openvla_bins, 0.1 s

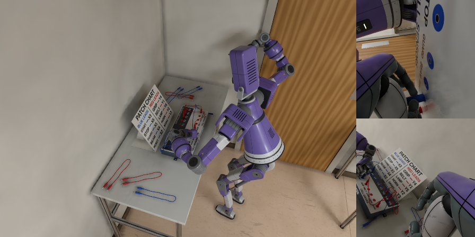R 466 -418 1911, -25 74 62, -92 1 -38, 10, tips 17 29 106, 18 65 108, 6 43 74, -10 40 66. L 107 96 1894, 14 -23 96, -99 -11 12, 0, tips 14 -35 106, 18 -56 109, 6 -45 63, -10 -43 56. Base. Camera 1466, -1 -71 -70

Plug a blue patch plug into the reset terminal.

128 128 128 128 128 128 28 128 128 128 128 128 128 128 128 128 128 128 128 127 126 126 128 128 128 1 127 131 129 127 125 131 128 128 128 128 128 128 128 128 128
